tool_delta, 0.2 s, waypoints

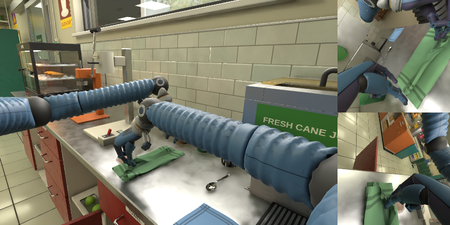R -134 374 639, 7 96 27, -99 3 15, 0, tips 16 32 144, 15 45 143, 6 37 76, -8 33 61. L 12 340 791, 5 100 8, -56 -4 83, 25, tips 16 -12 144, 15 -69 142, 6 -36 80, -9 -31 71. Camera 1301, 0 27 96, 100 -1 0

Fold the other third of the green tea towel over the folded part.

R498504490t503543490i509463474m500500496r499501497 L500500500500500500498t499499500i500500500m500501500r500500500
